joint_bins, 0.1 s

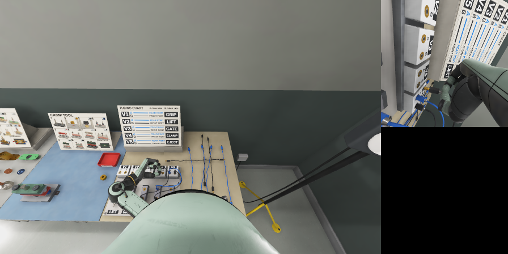R joints -60 2 96 -71 -98 10, 448 178 132, 22 -88 -42, 97 24 0, 0, tips 22 47 129, 26 60 130, 8 54 77, -13 51 68. Torso joints 705. Base. Head 0 49. Camera 108 0 903, 66 0 -75, 0 -100 0

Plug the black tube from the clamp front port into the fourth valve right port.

129 128 126 128 130 129 1 128 128 128 128 128 128 128 128 128 128 128 128 128 128 128 128 128 128
